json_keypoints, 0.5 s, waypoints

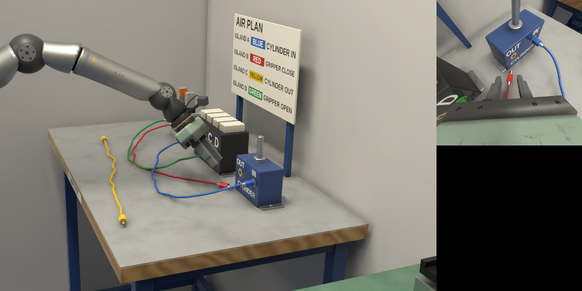R 827 -161 81, 53 -43 -73, -63 -78 0, 34. Camera 215 -1572 626, 38 87 -31, 92 -39 3
{"arm": {"points": [763.4, -110.0, 168.5, 844.2, -140.4, 81.0, 810.6, -182.1, 80.8]}}

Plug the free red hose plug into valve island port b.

{"arm": {"points": [781.5, -120.8, 104.5, 861.0, -154.0, 16.8, 826.2, -194.7, 17.0]}}
